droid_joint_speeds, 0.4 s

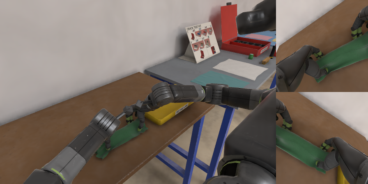R joints 75 21 -70 106 36 -88 76, 531 8 817, 0 16 -99, 100 2 0, 37, tips 15 20 125, 24 76 125, 7 68 126, -10 40 66, -22 39 59. L joints 92 53 -89 116 -129 66 -105, 528 171 816, 1 -15 -99, -100 -2 0, 32, tips 15 -23 124, 24 -70 125, 6 -70 125, -10 -40 66, -22 -39 60. Torso joints 182. Base. Camera 46 420 1353, 65 -58 -50, -67 -75 0

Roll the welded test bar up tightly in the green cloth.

[0.00, 0.00, 0.00, 0.01, 0.00, -0.01, 0.01, 0.66, 0.000, 0.000, 0.000, 0.000, 0.000, 0.000, -0.002, -0.015, -0.001, 0.000, 0.000, 0.000, 0.000, 0.000, 0.000, 0.00, 0.00, 0.00, 0.00, 0.00, 0.00, 0.00, 0.87, 0.000, -0.009, 0.000, 0.000, 0.012, 0.001, 0.001, 0.009, 0.001, 0.000, 0.000, 0.000, 0.000, 0.000, 0.000, 0.000, 0.000, 0.000, 0.000]
